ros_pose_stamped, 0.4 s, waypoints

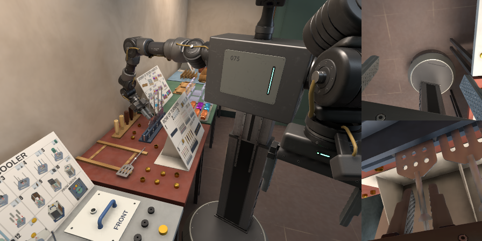R 18 -597 125, -7 77 -63, -100 -9 0, 20. L 581 252 465, 0 0 -100, 0 -100 0, 110. Camera 917 219 747, -74 -48 -47, -56 83 3
right_pose: {position: {x: 0.0180, y: -0.5971, z: 0.1247}, orientation: {x: -0.668, y: 0.608, z: 0.317, w: 0.289}}
right_gripper: {position: 0.0202}
left_pose: {position: {x: 0.5811, y: 0.2517, z: 0.4650}, orientation: {x: -1.000, y: 0.000, z: 0.000, w: 0.000}}
left_gripper: {position: 0.1100}

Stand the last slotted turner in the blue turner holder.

right_pose: {position: {x: 0.0259, y: -0.6221, z: 0.1532}, orientation: {x: -0.674, y: 0.605, z: 0.312, w: 0.288}}
left_pose: {position: {x: 0.5812, y: 0.2519, z: 0.4649}, orientation: {x: -1.000, y: 0.000, z: 0.000, w: 0.000}}
